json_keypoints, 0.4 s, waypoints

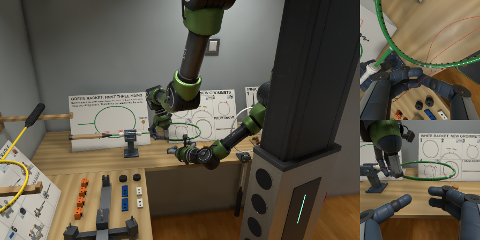R 414 98 911, 92 -30 -24, -28 -95 10, 29, tips 0 -23 130, 12 22 131, -12 22 131. L 540 160 900, 23 12 -97, -86 -43 -26, 0, tips 0 4 129, 12 -4 131, -12 -4 131. Base. Camera -555 660 1561, 79 -45 -42, -49 -87 3
{"right": {"points": [303.4, 133.4, 939.7, 421.2, 120.9, 908.7, 407.4, 74.3, 913.5], "thumb": [0.0, -23.5, 129.6], "index": [11.5, 22.4, 130.6], "middle": [-11.5, 22.5, 130.8]}, "left": {"points": [513.0, 145.3, 1015.7, 531.8, 155.3, 897.2, 549.1, 163.9, 902.3], "thumb": [0.0, 4.5, 128.5], "index": [11.5, -3.9, 130.8], "middle": [-11.5, -3.9, 130.8]}, "base": [0.0, 0.0, 0.000]}

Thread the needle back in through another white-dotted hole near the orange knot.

{"right": {"points": [303.3, 133.4, 939.8, 421.1, 120.9, 908.8, 407.3, 74.2, 913.5], "thumb": [0.0, -23.6, 129.0], "index": [11.5, 22.0, 130.3], "middle": [-11.5, 22.3, 130.1]}, "left": {"points": [513.5, 143.0, 1015.9, 532.4, 152.9, 897.4, 549.7, 161.5, 902.6], "thumb": [0.0, 2.3, 127.5], "index": [11.5, -0.7, 128.8], "middle": [-11.5, -1.0, 129.5]}}
